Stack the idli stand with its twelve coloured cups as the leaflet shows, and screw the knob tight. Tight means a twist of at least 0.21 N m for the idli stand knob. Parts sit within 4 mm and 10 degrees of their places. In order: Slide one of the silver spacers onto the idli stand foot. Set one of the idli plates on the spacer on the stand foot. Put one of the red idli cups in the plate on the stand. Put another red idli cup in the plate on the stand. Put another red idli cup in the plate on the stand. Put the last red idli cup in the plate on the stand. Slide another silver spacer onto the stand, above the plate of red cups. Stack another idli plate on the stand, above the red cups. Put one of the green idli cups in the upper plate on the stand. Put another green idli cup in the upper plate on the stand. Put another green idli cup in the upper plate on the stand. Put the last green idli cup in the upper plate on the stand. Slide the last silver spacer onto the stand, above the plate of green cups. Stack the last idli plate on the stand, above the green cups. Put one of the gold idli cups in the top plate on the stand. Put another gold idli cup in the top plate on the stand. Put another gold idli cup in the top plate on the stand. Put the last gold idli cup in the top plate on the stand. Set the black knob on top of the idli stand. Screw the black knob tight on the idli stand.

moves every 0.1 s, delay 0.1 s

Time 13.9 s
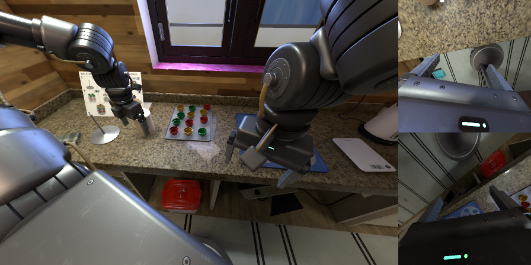C545 R533570290500600500413500549110e592496273 L437593350500600500587500451110e389499319 E530545

hold
B500500502
B499500508
B498500516
B497500525
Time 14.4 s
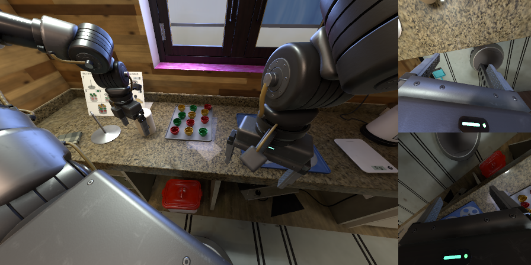C545 R533570290500600500413500549110e592496273 L437593350500600500587500451110e389499319 E530545

L498500499 B495500533
B494500540
B493500548
B493500555
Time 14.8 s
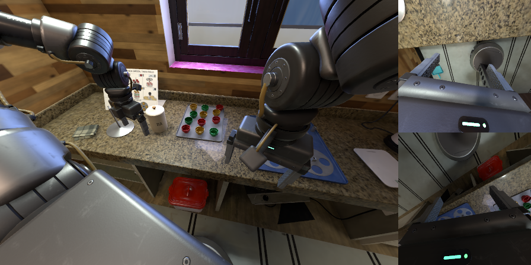C545 R533570290500600500413500549110e593496272 L437593350500600500587500451110e390499320 E530545

B492500561
R499500500 L499500499 B491499566
B490499571
B490499576
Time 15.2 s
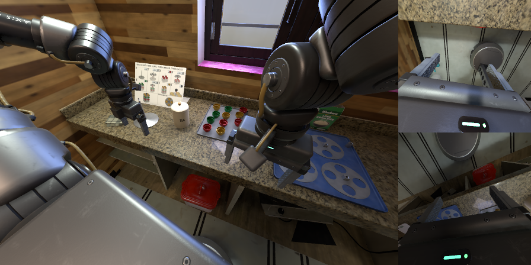C545 R532570290500600500413500549110e593496271 L437593349500600500587500451110e391499321 E530545

L499499499 B490499578
B489499583
B488499584
B488499586
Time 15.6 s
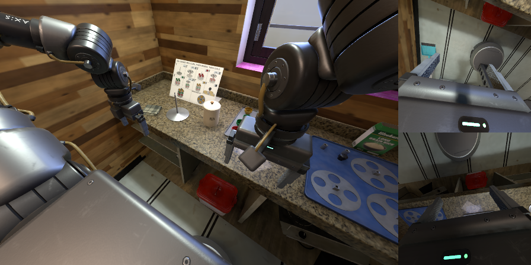C545 R532570290500600500413500549110e594496271 L437593349500600500587500451110e391499322 E530545

B488499586
B489499585
B489499585
B489499583
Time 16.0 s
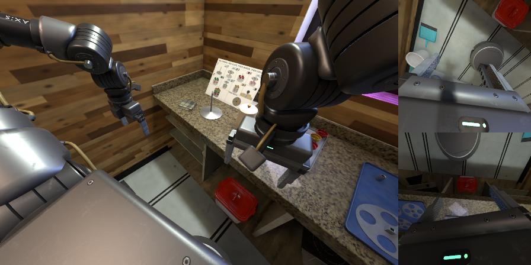C545 R533570290500600500413500549110e594496271 L437593349500600500587500451110e392499322 E530545

B489499582
B489499578
B490499573
B490499570
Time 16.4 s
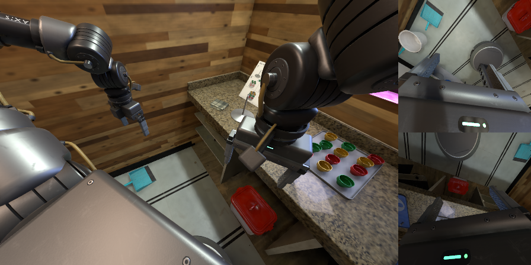C545 R533570290500600500413500549110e594496271 L437593349500600500587500451110e391499321 E530545

B491499563
B492499558
L501500500 B493499551
B494499545
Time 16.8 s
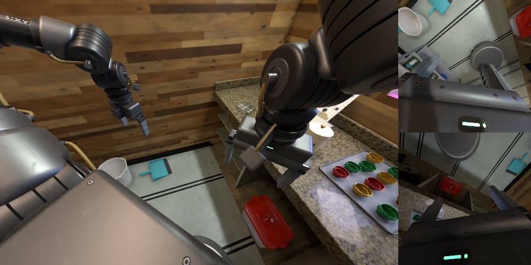C545 R533570290500600500413500549110e593496272 L437593349500600500587500451110e390499321 E530545

B495500537
L502499500 B497500529
B498500521
R502500500 B498500514
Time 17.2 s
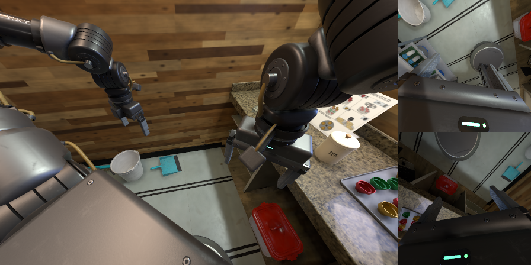C545 R533570290500600500413500549110e593496273 L437593350500600500587500451110e389499319 E530545

B500500505
L501500500 B507500495
B519499485
R503501502 B532499476
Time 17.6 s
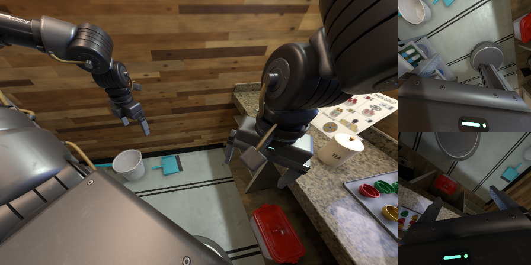C544 R533570291501600500413500549110e592496274 L438593350500600500587500451110e389499318 E530545

B545499469
B555498462
L503501503 B561497455
R502500500 B565497452
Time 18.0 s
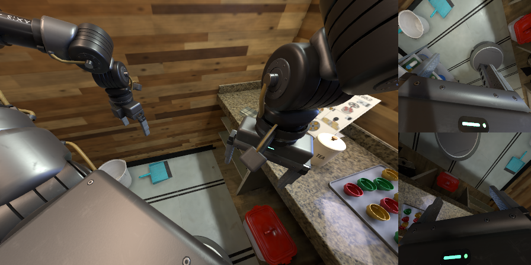C545 R533570290500600500413500549110e590496272 L437593350500600500587500451110e386499313 E530545

B565497453
B565497452
B561497455
B553498461
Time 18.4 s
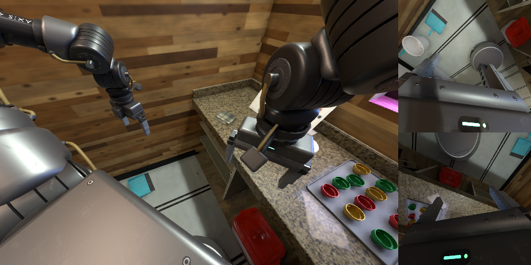C545 R533570290500600500413500549110e590496272 L438593350500600500587500451110e386499314 E530545

B543498468
B531499477
L497498495 B519499487
R497498496 L496498496
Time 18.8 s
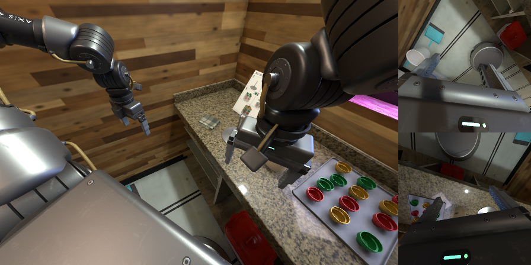C545 R533570290500600499413500549110e591496272 L437593350500600499587500451110e387499317 E530545

hold
hold
L500500499
R502501501
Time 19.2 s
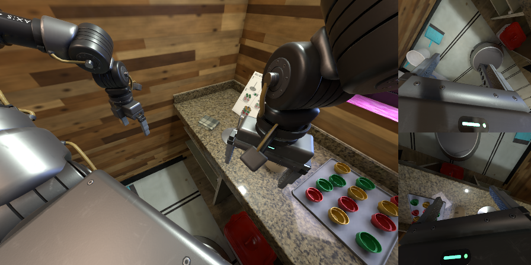C544 R533570290500600500413500549110e593496274 L437593350500600500587500451110e389499319 E530545

hold
hold
hold
hold
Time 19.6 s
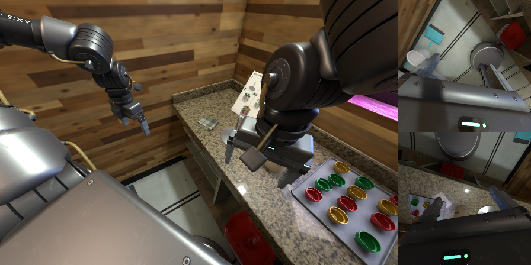C545 R533570290500600500413500549110e592496273 L437593350500600500587500451110e388499318 E530545

hold
hold
E489500
E465501
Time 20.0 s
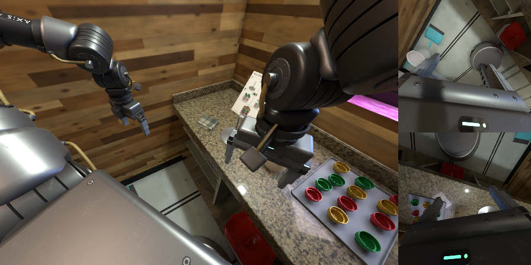C545 R533570290500600500413500549110e592496273 L437593350500600500587500451110e388499318 E530545

E433502
E400503
E372504
E353504
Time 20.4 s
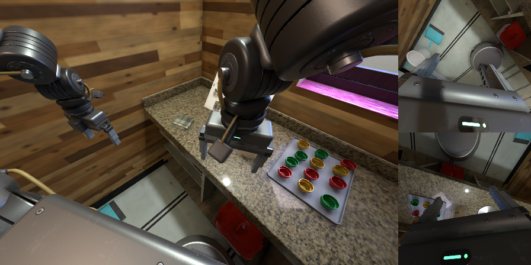C545 R515570297500600500403500522110e577496297 L407593327500600500598500478110e369499283 E513545

E346504
E349504
E363504
E387504
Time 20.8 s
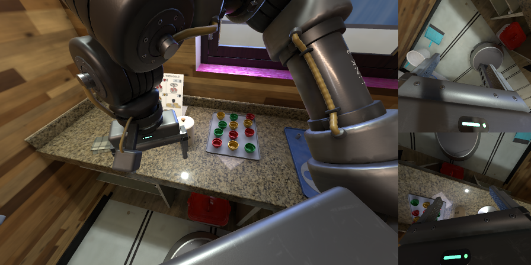C546 R474570292500600500408500460110e523495329 L368592252500600500592500540110e364499194 E477546

E421503
E455501
hold
hold
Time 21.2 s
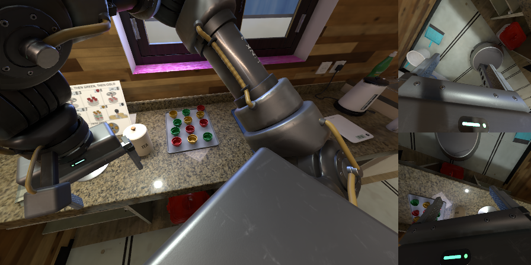C547 R455570279500600500426500432110e490495330 L369592206500600500573500568110e384498151 E458547

hold
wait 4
R500499501
R500498502498502501500
R500496504497503502500
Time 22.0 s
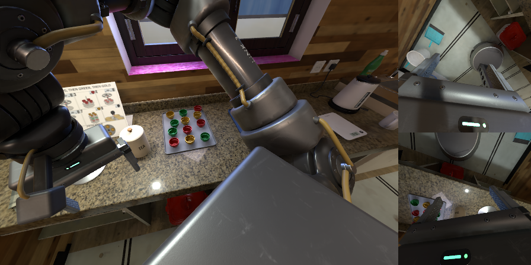C547 R455569278500600500428500431110e489495330 L370592204500600500572500569110e385498149 E457547

R500494507496504502500
R499491509495506502500
R499489511493508503500
R499488513492509504500
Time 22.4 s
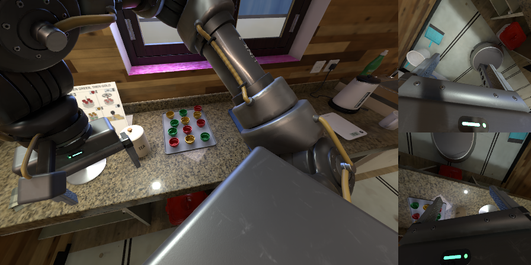C547 R454567281497600495424495436110e492496335 L370592204500600500572500569110e385498149 E457547

R500487517491510504500
R500486520490511505500
R501484523489513505500
R503483525488514506500
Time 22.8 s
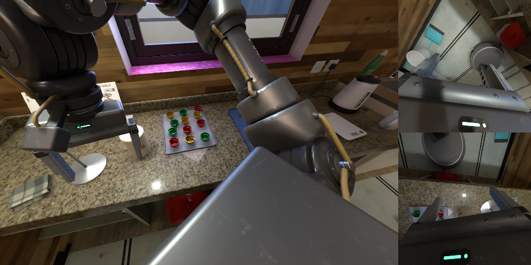C547 R454562287490598483416482449110e502499346 L370592204500600500572500569110e385498149 E457547

R504482528487515506500
R506482532487516506500
R508482535487518506500
R511483538486519507500
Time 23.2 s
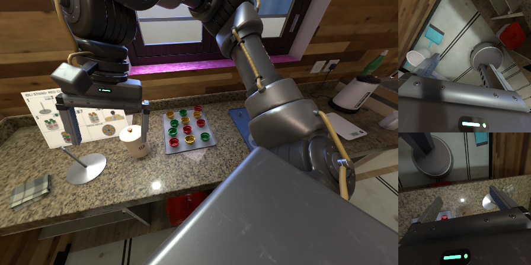C547 R455554299477592469409468472110e518506359 L370592204500600500572500569110e385499149 E457547

R515483541486519507500
R519484543486520507500
R522485545486521507500
R525487548485523507500
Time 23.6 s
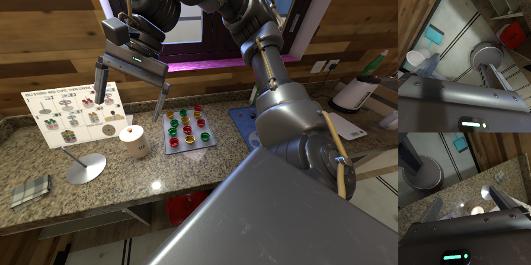C547 R461547315458582461410457505110e541517368 L370592204500600500572500569110e385499149 E457547

R529490551485525507500
R532495555484528505500
R536500562482532503500
R541506569479536502500
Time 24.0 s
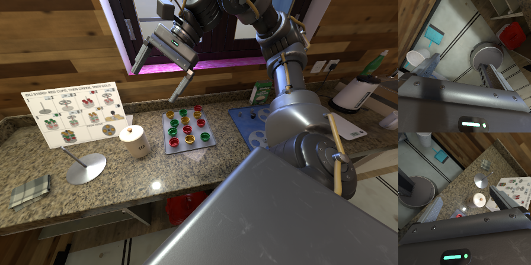C547 R472543336438569463423455545110e568530370 L370592204500600500572500569110e385499149 E457547

R548514574477540500500
R556522577475543498500
R567530580474547497500
R579538582473551496500
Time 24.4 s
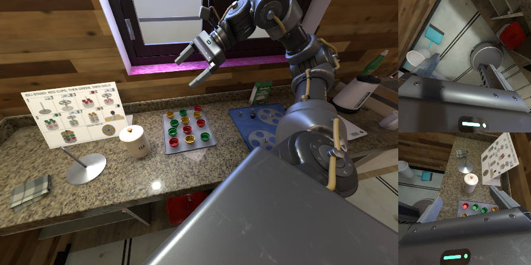C547 R491548366421559482462477590110e594542361 L370592204500600500572500569110e385499149 E457547

R591545582474556496500
R608551584476563495500
R621552580480568494500
R622546568487565493500
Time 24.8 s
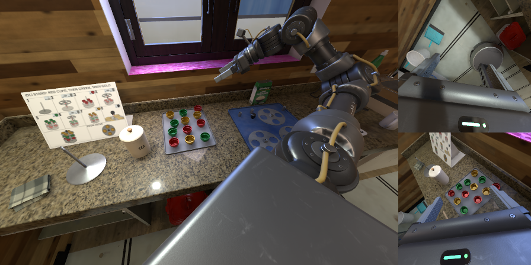C547 R527566401426563521538514592110e616548344 L370592204500600500572500569110e385499149 E457547

R614536551493557492500
R605526537497550491500
R598517526500545491500
R592511518503541491500
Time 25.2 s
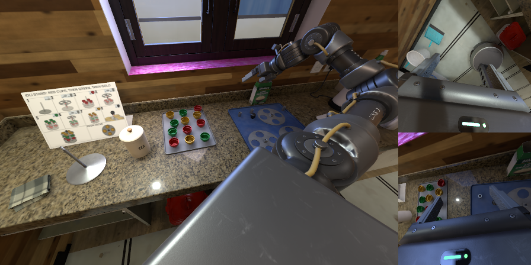C547 R575581424467574558593517531110e625547332 L370592204500600500572500569110e385498149 E457547

R584505510504536492500
R577501504505532492500
R566497499505528492500
R556495496505523493500
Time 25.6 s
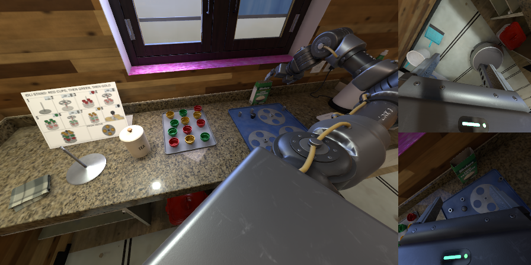C547 R611584429509573568598507480110e628544327 L370592204500600500572500569110e385498149 E457547

R546494495505519494500e502490495
R537494495504515495500e501491497
R526495496503511496500
R517497497502507497500
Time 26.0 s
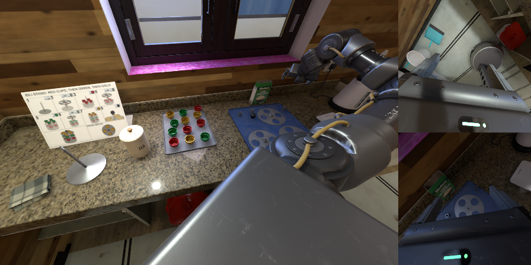C547 R632582427534567566588501453110e629540324 L370592204500600500572500569110e385498149 E457547

R508499499
hold
hold
hold
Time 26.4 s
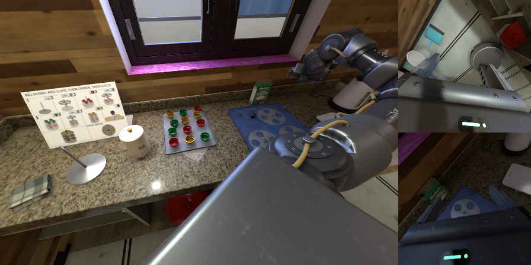C547 R636581426540565565585500448110e629540323 L370592204500600500572500569110e385498149 E457547

hold
R500500500
R502506503
R506517508
R510531514500501500500
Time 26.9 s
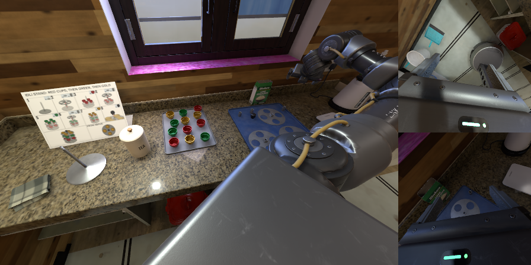C547 R637582427540565565585500448110e629540324 L370592205500600500572500569110e385498149 E457547

R513543518
R514550520501501500500
R514552520
R514551520
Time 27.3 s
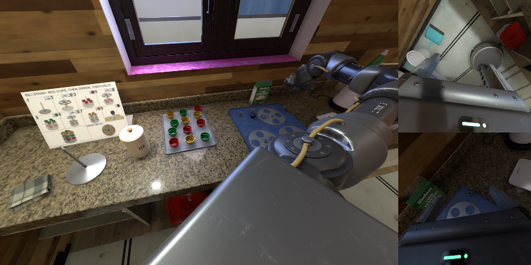C547 R642600435541564565585500447110e627543328 L370592204500600500572500569110e385498149 E457547

R513550521
R512549521500499500500
R511550520
R509545515
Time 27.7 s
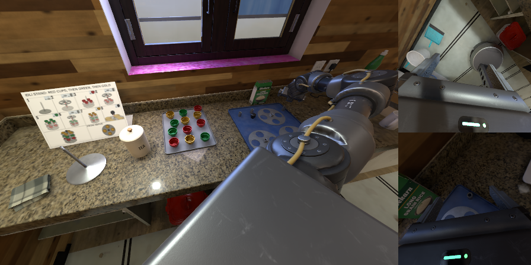C547 R647621443540565565585500447110e620549339 L370592204500600500572500569110e385498149 E457547

R506535511
R503522506
R501510502
hold
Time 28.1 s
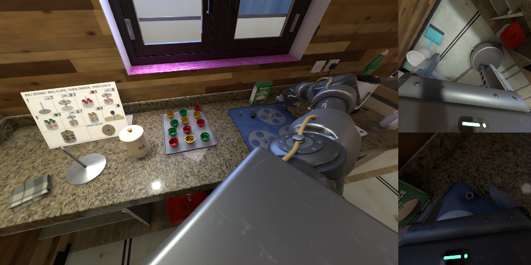C547 R649634447540564565585500447110e611557349 L370592204500600500572500569110e385498149 E457547

hold
hold
R506505503500500500460
R512510506500500500460
